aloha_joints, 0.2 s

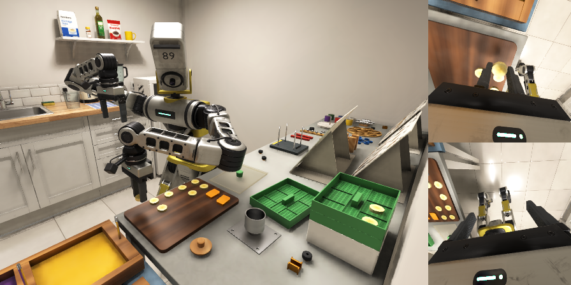R joints 122 37 -78 118 -52 103 -92, 281 -111 262, 0 0 -100, 0 -100 0, 110. L joints 80 45 -73 110 -94 102 53, 415 172 71, 0 0 -100, -18 -98 0, 32. Torso joints 353. Base. Camera 809 716 486, -78 -51 -35, -55 83 0
[1.394, 0.779, -1.275, 1.921, -1.632, 1.773, 0.932, 0.29, 2.131, 0.654, -1.362, 2.068, -0.900, 1.804, -1.597, 1.00, 0.353, 0.000, 0.000, 0.000]

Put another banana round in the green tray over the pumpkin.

[1.421, 0.869, -1.239, 1.983, -1.579, 1.815, 0.911, 0.23, 2.131, 0.653, -1.362, 2.068, -0.899, 1.804, -1.596, 1.00, 0.353, 0.000, 0.000, 0.000]
